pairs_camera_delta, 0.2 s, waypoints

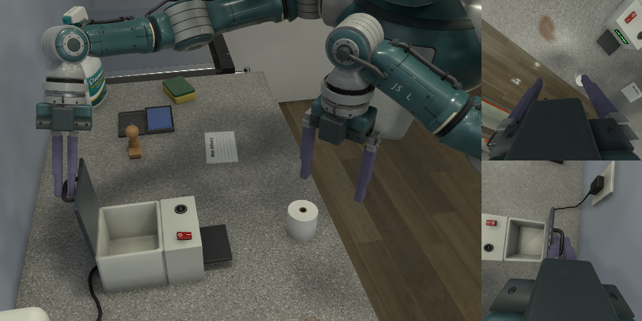R -286 46 794, -6 99 16, -97 -2 -25, 8. L 140 32 746, 0 78 63, -83 -36 44, 80. Camera 1647, 0 -78 -63

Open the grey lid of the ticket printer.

R: position x=-3 y=+2 z=-1 rotation rx=+0.0 ry=+0.5 rz=+0.9 grip=-2 | L: position x=+0 y=+0 z=-1
